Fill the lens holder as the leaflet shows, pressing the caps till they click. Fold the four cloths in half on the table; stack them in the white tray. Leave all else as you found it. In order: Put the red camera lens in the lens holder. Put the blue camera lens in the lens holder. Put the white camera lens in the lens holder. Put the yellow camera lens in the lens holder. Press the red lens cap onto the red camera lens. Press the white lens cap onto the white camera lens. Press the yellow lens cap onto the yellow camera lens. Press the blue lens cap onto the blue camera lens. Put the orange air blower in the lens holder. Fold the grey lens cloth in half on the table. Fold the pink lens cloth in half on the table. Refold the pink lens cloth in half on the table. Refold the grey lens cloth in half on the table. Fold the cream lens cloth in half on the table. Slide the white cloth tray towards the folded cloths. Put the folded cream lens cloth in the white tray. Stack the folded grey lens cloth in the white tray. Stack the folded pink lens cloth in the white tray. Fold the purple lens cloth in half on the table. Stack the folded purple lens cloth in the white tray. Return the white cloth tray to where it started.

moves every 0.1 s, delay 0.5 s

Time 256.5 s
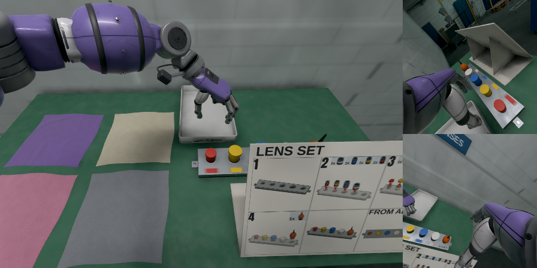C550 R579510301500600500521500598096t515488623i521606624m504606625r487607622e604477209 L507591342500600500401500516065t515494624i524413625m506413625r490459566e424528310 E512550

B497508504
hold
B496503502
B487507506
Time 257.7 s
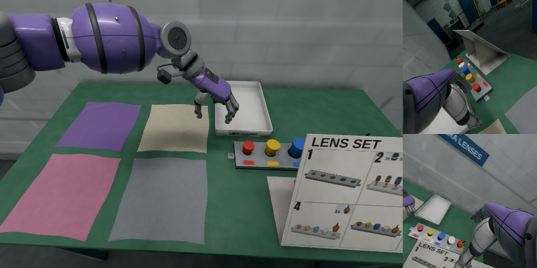C550 R579510301500600500521500598096t515488623i521606624m504606625r487607622e603477209 L507591342500600500401500516065t515494624i524413625m506413625r490459566e424528310 E512550

B453526524
B459522521
B467518517
B477513512
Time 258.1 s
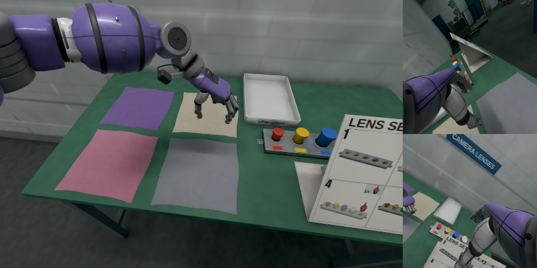C550 R579510301500600500521500598096t515488623i521606624m504606625r487607622e603477209 L507591343500600500401500516065t515494624i524413625m506413625r490459566e424528310 E512550

B489507506
hold
hold
hold
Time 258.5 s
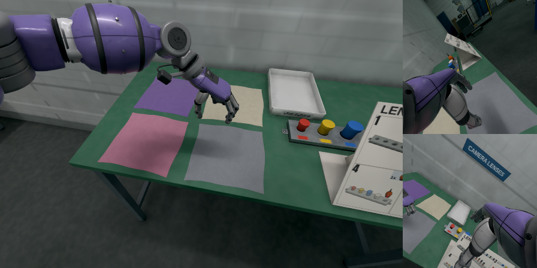C550 R579510301501600500521500598096t515488623i521606624m504606625r487607622e605477210 L508591343500600500401500516065t515494624i524413625m506413625r490459566e426528312 E512550

hold
hold
hold
hold
